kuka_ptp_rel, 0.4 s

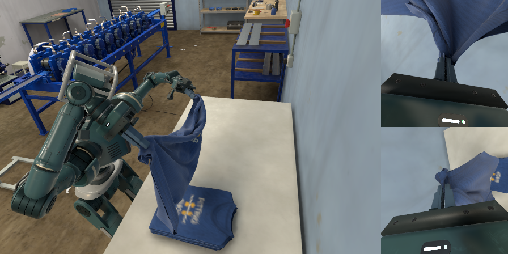R joints 138 53 -75 95 -86 107 -47, 423 -285 1393, 70 0 -71, -71 0 -70, 5. L joints 63 92 -34 131 -71 30 -146, 424 221 1265, 73 -67 -15, 51 67 -53, 3. Torso joints 393. Base. Camera 718 -745 1817, -26 77 -58, 96 27 -7

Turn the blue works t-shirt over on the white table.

R: PTP_REL {A1 -0.20, A2 0.22, A3 0.11, A4 0.39, A5 -0.02, A6 -0.06, A7 0.16}
R: GRIP(0.0)
L: PTP_REL {A1 14.07, A2 -9.13, A3 -3.70, A4 -2.77, A5 -8.99, A6 22.02, A7 -0.28}
L: GRIP(0.0)
SET_torso({t1 1.6})
